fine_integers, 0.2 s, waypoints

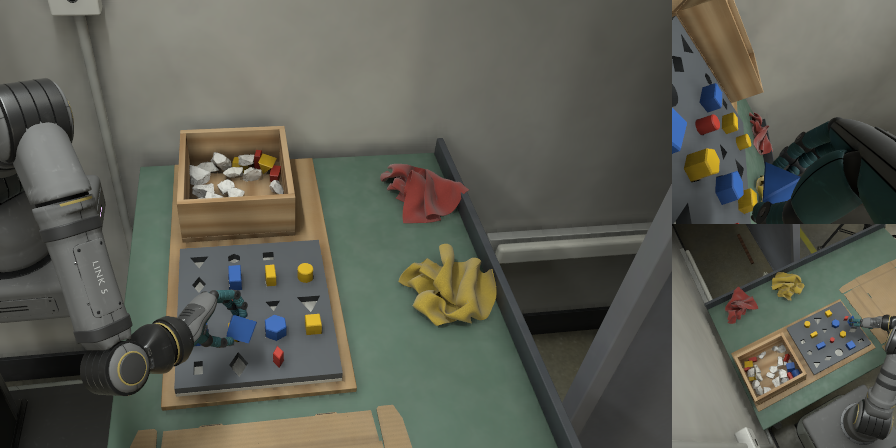R 405 -218 117, 59 20 -78, 36 80 48, 30, tips 13 18 104, 18 60 105, 3 60 105. Base. Camera 421 -851 897, 15 72 -67, 99 -16 5
40524,-21773,11679,6814,24480,5018,2994,1292,1756,10437,1786,6040,10522,345,5980,10541,0,0,0

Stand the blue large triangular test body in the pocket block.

42440,-20261,12398,9347,24804,5529,1499,1345,2471,10280,1770,5574,10434,346,5765,10491,1,0,1
